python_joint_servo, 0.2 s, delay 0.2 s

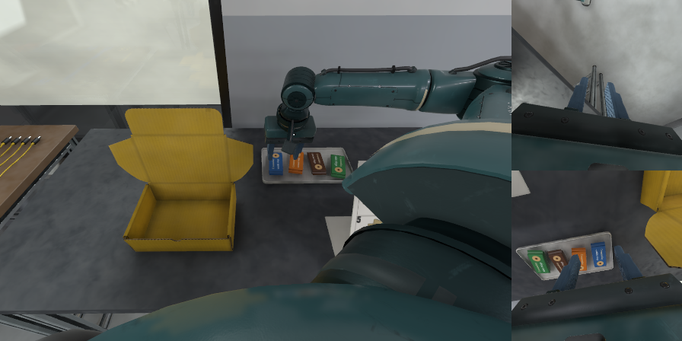R joints 70 84 -78 119 74 -78 73, 391 -401 166, 18 -9 -98, 59 81 3, 58. L joints 103 73 -110 125 89 -82 51, 360 301 185, 0 0 -100, 0 100 0, 30. Torso joints 442. Base. Head -40 46. Camera 90 -52 572, 53 -45 -72, -65 -76 0
right.servo_j([1.220, 1.474, -1.367, 2.080, 1.288, -1.365, 1.268])
right.gripper.move(0.058)
left.servo_j([1.799, 1.271, -1.915, 2.173, 1.556, -1.428, 0.889])
left.gripper.move(0.030)
torso.move(0.442)
base.move(0.000, 0.000, 0.000)
head.move(-0.701, 0.799)

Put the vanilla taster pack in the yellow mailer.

right.servo_j([1.246, 1.275, -1.449, 1.606, 1.338, -1.312, 1.074])
head.move(-0.700, 0.799)
